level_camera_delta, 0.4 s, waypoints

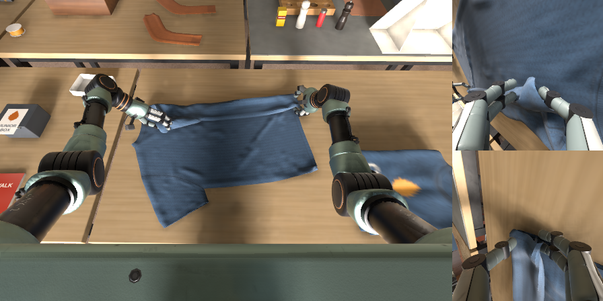R 294 659 605, -13 77 63, 19 64 -74, 34, tips 0 -26 146, 12 25 147, -12 24 147. L -237 654 481, 61 79 -1, -77 60 22, 35, tips 0 26 146, 12 -25 147, -12 -26 147. Base. Head 0 60. Camera 1471, 0 87 49, 100 0 0

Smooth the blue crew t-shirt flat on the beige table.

R505499498500500500504t500499500i500501500m500504500 L501499494500500500502t500501500i500499500m500499500 B500500500 E500500
